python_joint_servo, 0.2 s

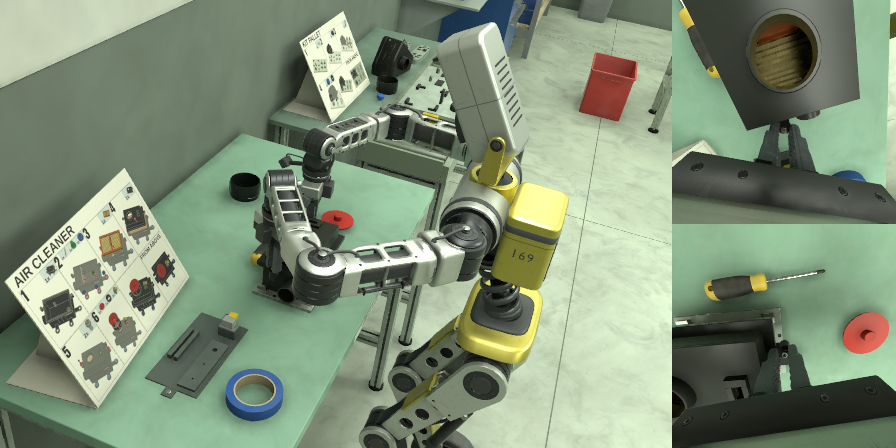R joints 88 13 -84 87 -92 95 65, 443 1 104, 0 0 -100, 16 -99 0, 14. L joints 92 50 -88 105 -88 93 -65, 440 217 107, 0 1 -100, -87 49 0, 14. Torso joints 392. Base. Camera -61 1363 1075, 25 -79 -56, -92 -38 11
right.servo_j([1.533, 0.225, -1.464, 1.517, -1.610, 1.665, 1.130])
right.gripper.move(0.014)
left.servo_j([1.602, 0.875, -1.543, 1.824, -1.541, 1.621, -1.132])
left.gripper.move(0.014)
torso.move(0.392)
base.move(0.000, 0.000, 0.000)

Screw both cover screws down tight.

right.servo_j([1.537, 0.223, -1.470, 1.514, -1.605, 1.662, 0.641])
left.servo_j([1.596, 0.876, -1.535, 1.829, -1.549, 1.624, -0.640])
